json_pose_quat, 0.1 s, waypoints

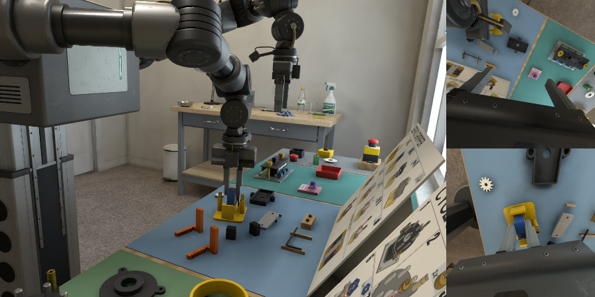R 447 107 59, 0 0 -100, 99 11 0, 19. L 540 249 279, 0 0 -100, 0 100 0, 110. Base. Camera 654 -676 361, -28 93 -23, 95 30 4
{"right": {"position": [0.447, 0.107, 0.059], "rotation": [0.000, -0.667, -0.745, -0.001], "gripper": 0.019}, "left": {"position": [0.540, 0.249, 0.279], "rotation": [0.000, 0.000, -1.000, 0.000], "gripper": 0.110}, "base": [0.000, 0.000, 0.000]}

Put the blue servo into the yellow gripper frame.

{"right": {"position": [0.448, 0.107, 0.055], "rotation": [0.000, -0.666, -0.746, -0.003], "gripper": 0.000}, "base": [0.001, 0.000, -0.001]}
